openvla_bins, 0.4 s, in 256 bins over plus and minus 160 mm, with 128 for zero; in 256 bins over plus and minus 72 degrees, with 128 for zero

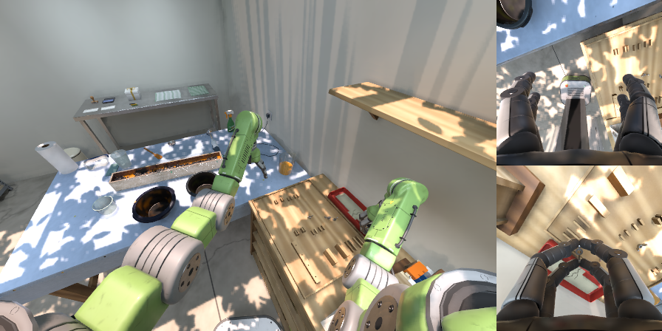R 504 266 700, 0 73 68, -92 -26 28, 0, tips 19 -7 146, 18 7 147, -18 7 146, -18 -7 146. L 2 37 748, 0 73 68, 100 -4 4, 126, tips 18 74 147, 18 -74 147, -18 -74 147, -18 74 147. Base. Camera 833, 0 -73 -69

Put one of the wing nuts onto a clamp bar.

154 133 107 128 108 109 0 128 128 128 128 128 128 128 128 128 128 128 128 128 128 128 128 128 128 255 128 128 128 128 128 128 128 128 128 128 128 128 128 128 128
